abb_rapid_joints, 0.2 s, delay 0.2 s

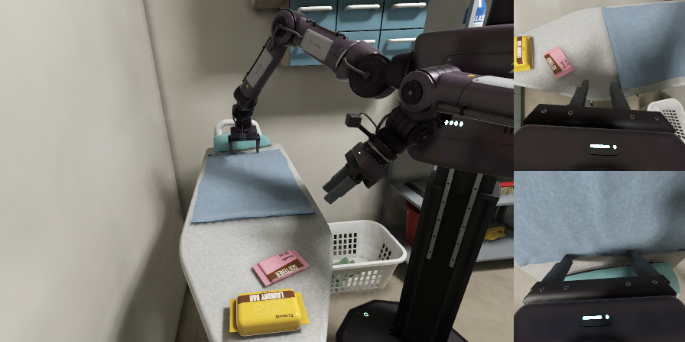R joints 10 121 -98 81 -18 21 31, -33 -789 896, -26 -26 -93, 71 -70 0, 106. L joints 84 -6 -88 115 -70 -40 -39, 287 -228 990, 33 -58 -74, -87 -50 0, 40. Torso joints 719. Camera 783 -12 1269, -69 -60 -39, -64 77 -4
T_ROB_R: MoveAbsJ [9.7,121.1,-97.5,81.3,-18.3,21.4,31.0], vmax, fine, tool0;
T_ROB_R: g_MoveTo 106.3;
T_ROB_L: MoveAbsJ [83.9,-6.0,-87.6,115.2,-70.4,-40.0,-38.9], vmax, fine, tool0;
T_ROB_L: g_MoveTo 40.4;
Set_torso [719.0];

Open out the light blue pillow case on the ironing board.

T_ROB_R: MoveAbsJ [8.9,126.2,-96.0,83.5,-19.2,25.1,29.8], vmax, fine, tool0;
T_ROB_L: MoveAbsJ [83.8,-5.8,-87.6,115.4,-70.4,-40.0,-38.9], vmax, fine, tool0;
